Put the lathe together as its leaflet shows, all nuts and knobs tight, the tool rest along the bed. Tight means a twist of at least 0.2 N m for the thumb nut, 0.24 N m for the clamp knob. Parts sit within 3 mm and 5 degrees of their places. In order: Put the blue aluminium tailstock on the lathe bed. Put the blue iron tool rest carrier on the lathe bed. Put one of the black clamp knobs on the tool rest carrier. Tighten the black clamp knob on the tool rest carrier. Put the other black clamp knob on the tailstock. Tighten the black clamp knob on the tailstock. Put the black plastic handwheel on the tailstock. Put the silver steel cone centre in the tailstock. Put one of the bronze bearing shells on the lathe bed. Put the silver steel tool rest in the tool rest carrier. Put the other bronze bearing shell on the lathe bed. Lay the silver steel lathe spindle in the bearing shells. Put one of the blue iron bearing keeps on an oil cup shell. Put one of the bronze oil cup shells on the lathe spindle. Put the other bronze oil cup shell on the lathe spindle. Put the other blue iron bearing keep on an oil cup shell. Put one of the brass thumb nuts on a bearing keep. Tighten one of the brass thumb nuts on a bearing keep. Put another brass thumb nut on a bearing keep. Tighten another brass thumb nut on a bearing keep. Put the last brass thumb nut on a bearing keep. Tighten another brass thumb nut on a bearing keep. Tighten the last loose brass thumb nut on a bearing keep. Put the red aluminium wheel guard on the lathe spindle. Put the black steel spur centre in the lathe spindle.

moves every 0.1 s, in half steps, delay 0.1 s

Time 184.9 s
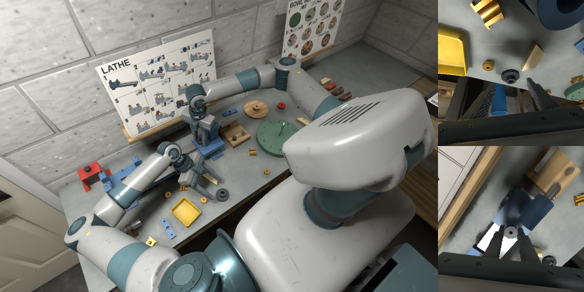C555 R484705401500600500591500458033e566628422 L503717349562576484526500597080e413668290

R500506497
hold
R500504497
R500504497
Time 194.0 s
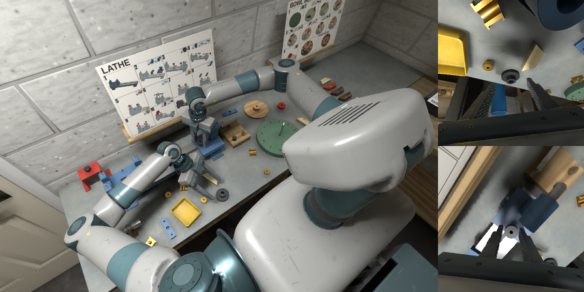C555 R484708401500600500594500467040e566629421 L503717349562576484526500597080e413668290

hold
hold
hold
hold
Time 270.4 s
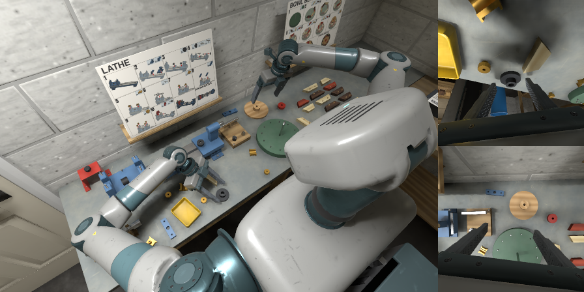C555 R558682449488598517590504543116e647616413 L507722348562576483526500597074e416672290

L510510495
L510510495
L510510495
L510510495502500501503
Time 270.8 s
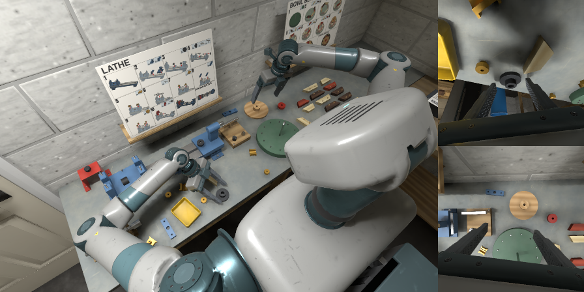C555 R558682449488598517590504543116e647616413 L509724348562576483526500597074e417673290

L510510495
L510510495500500500494
L510510495
L507508495
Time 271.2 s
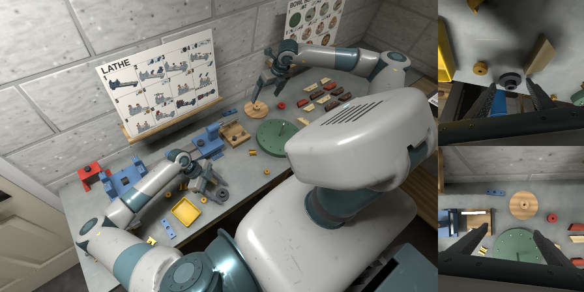C555 R558682449488598517590504543116e647616413 L511726347562577483526500597071e418674290

L504506495
hold
hold
hold
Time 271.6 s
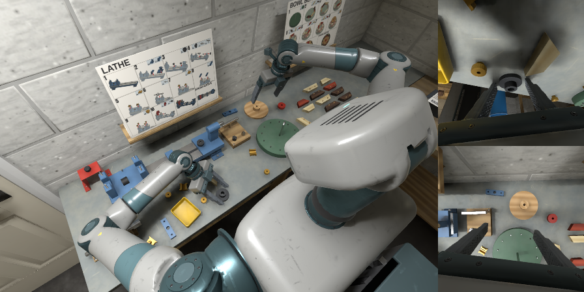C555 R558682449488598517590504543116e647616413 L512728347562576483526501597071e419675290

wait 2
L500498497501500498460
L500498497501500498460
L500498497500500500460
L500498497502500501490
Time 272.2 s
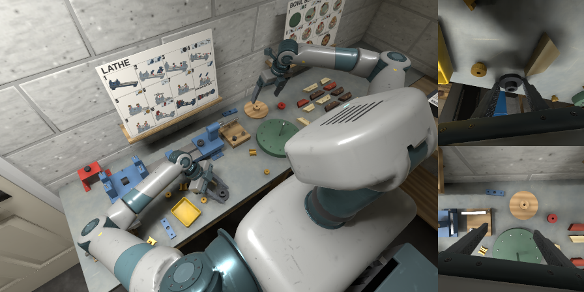C555 R558682449488598517590504543116e647616413 L512728347563576483526500597057e419675290

L501498498502500501490
L501498498500500500490
hold
hold
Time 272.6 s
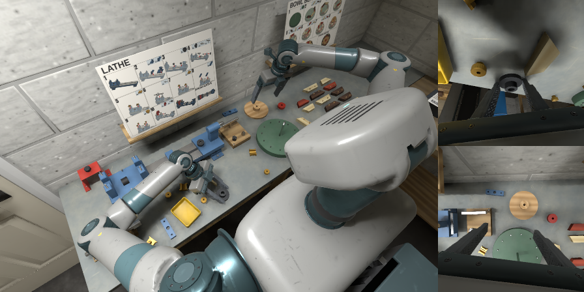C555 R558682449488598517590504543116e647616413 L512728347562577484526500597056e419675290

hold
hold
L498478496
L498454496
L497422497
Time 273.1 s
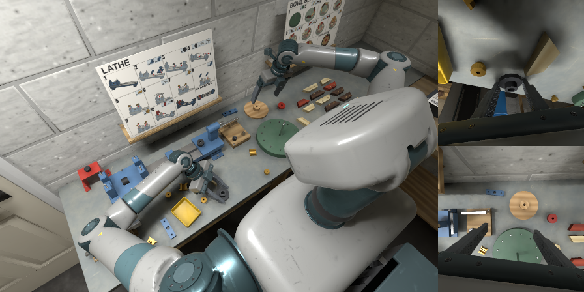C555 R558682449488598517590504543116e647616413 L512727347562576483526500597056e419675290

L500402500503502500500
L502398507507508501500
L504410514514514502500
L505430522521522503500
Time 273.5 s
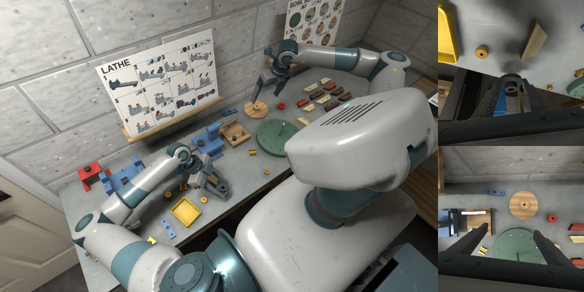C555 R558682449488598517590504543116e647616413 L512713347562577484526499596056e416669293

L506448529530528505500
L505460534534532506500
L507464538536532507500
L507466541536532507500
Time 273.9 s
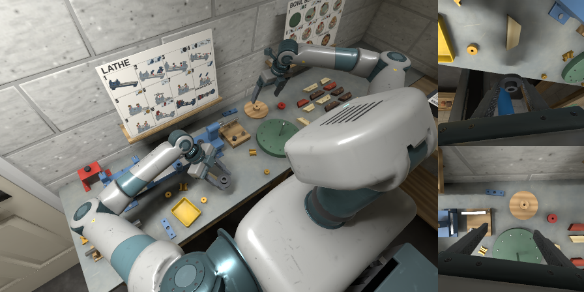C555 R558682449488598517590504543116e647616413 L513703352558581487540486591056e416664300

L507466541536532507500
L507464541537532506500
L507464541537532506500
L508464543537532506500
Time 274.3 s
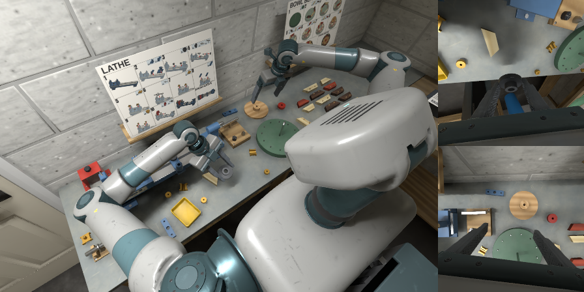C555 R558682449488598517590504543116e647616413 L514698359553585494557470577056e418659307

L508466543536532507500
L508466543536532507500
L508464543536532507500
L509464542537534506500
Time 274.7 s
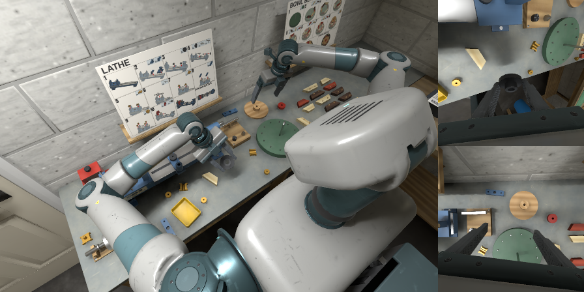C555 R558682449488598517590504543116e647616413 L515693367549587502571459558056e419655312

L507462541537534506500
L507464541537532506500
L508466543536532504500
L505472546536532507500
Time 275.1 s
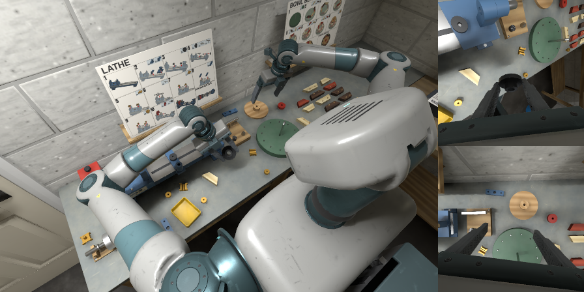C555 R558682449488598517590504543116e647616413 L516687374547587511581452534056e420651316

L505476549536532507500
L504480551537532506500
L504484551537532506500
L501486551537532506500
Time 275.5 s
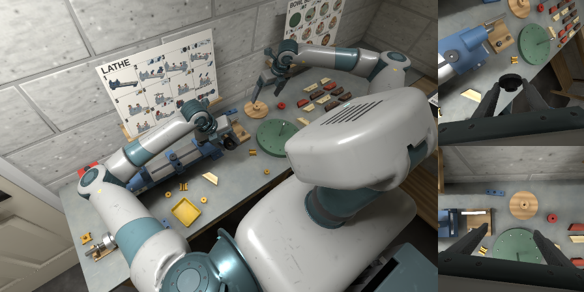C555 R558682449488598517590504543116e647616413 L517683382547586520587451508056e421649319

L501488551537532506500
L500488552537532506500
L500490552537532506500
L500490552536532507500
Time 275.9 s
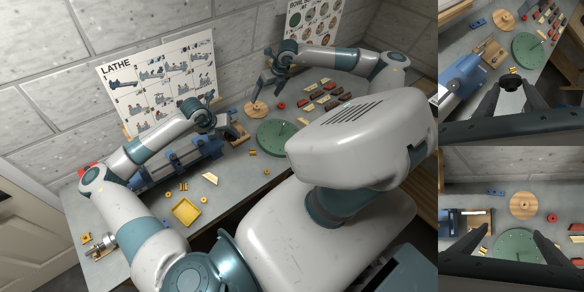C555 R558682449488598517590504543116e647616413 L518681391549582529587455481056e422648320

L500492552536532507500
L498490554537532506500
L498490554537532506500
L500488552537532506500
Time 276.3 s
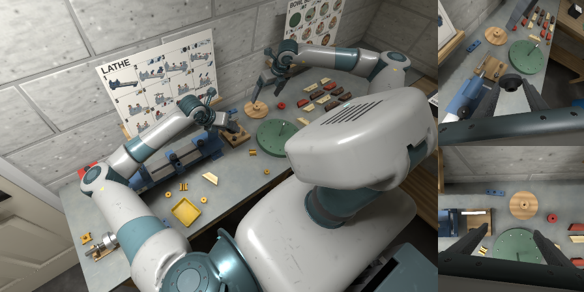C555 R558682449488598517590504543116e647616413 L518680401552578535583464457056e423649320

L501488551539532507500
L502488549539532507500
L502490549537532506500
L502490549537532506500
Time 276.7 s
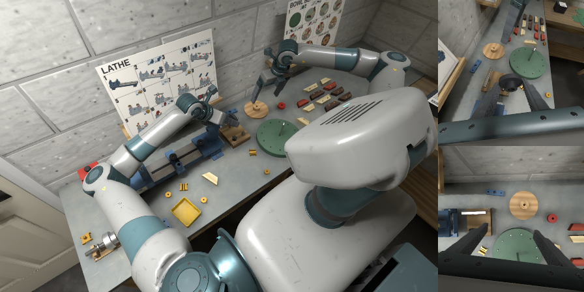C555 R558682449488598517590504543116e647616413 L518679410556572541574479436056e424650321

L501496548534530506500
L494516547530524505500
L486540544521518503500
L481564531e514532496
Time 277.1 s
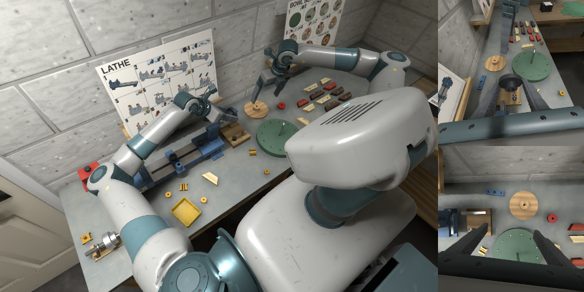C555 R558682449488598517590504543116e647616413 L518678418562565544561495421056e426651322

Re495494503 L480576514507504501500
L483568501
L488550495
L494528495
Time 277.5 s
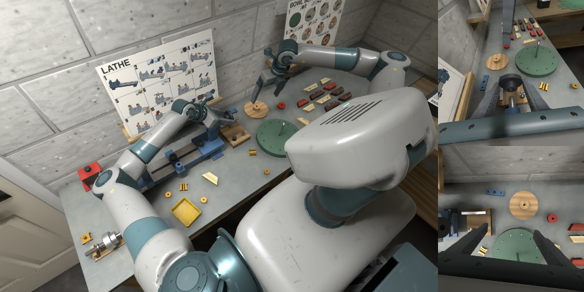C555 R558682449488598517590504543116e647615413 L515690423563563545558500418056e428657320

hold
L498502499499500502500
hold
hold
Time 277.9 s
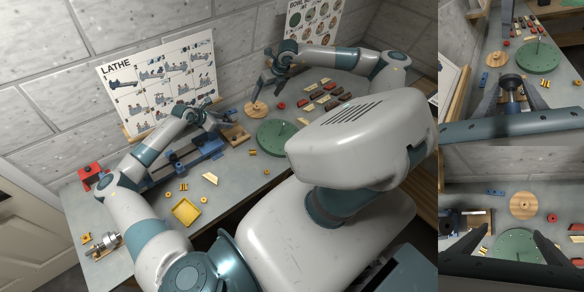C555 R558682449488598517590504543116e647615413 L515694422563563545558500418056e428659319

hold
hold
hold
L500496494
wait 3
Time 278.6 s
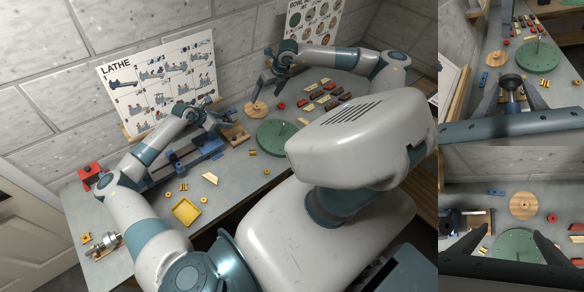C555 R558682449488598517590504543116e647615413 L514694422563564544558500418056e428658320

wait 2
L498500499
L497502497
L495502496
L495502493
